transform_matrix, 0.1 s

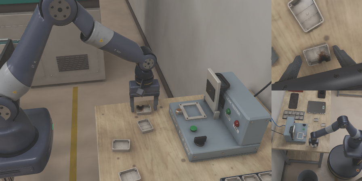R 543 78 21, 0 0 -100, -100 6 0, 80. Camera 377 -709 694, 13 80 -59, 99 -17 0
matrix: -0.062 -0.998 0.004 0.543 -0.998 0.062 -0.004 0.078 0.003 -0.004 -1.000 0.021; gripper: 0.080

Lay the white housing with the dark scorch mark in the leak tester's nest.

matrix: -0.062 -0.998 0.003 0.542 -0.998 0.062 -0.004 0.079 0.004 -0.004 -1.000 0.021; gripper: 0.052
